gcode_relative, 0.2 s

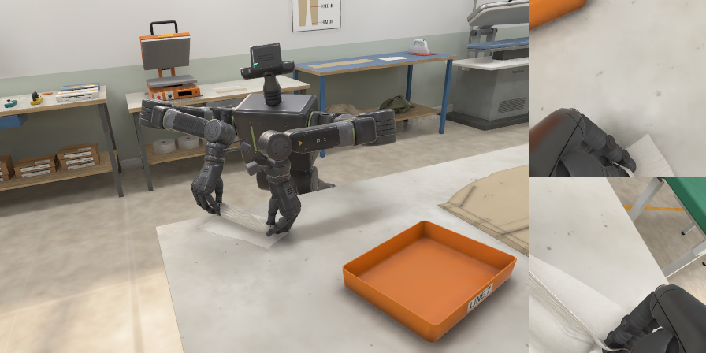R 539 10 881, -13 7 -99, 98 -16 -14, 0, tips 15 43 124, 23 50 126, 6 47 126, -13 47 122, -28 49 109. L 584 199 881, 0 -50 -87, -19 -85 49, 0, tips 16 -47 125, 25 -54 127, 4 -51 126, -13 -47 121, -28 -48 109. Camera 1380 584 1407, -83 -41 -39, -42 91 -6

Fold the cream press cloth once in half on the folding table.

T1 G91 G1 X13.0 Y-3.8 Z-4.5 A0.7 B4.4 C1.0 S0.0
T2 G91 G1 X9.9 Y-4.0 Z-3.5 A0.9 B2.3 C1.2 S0.0
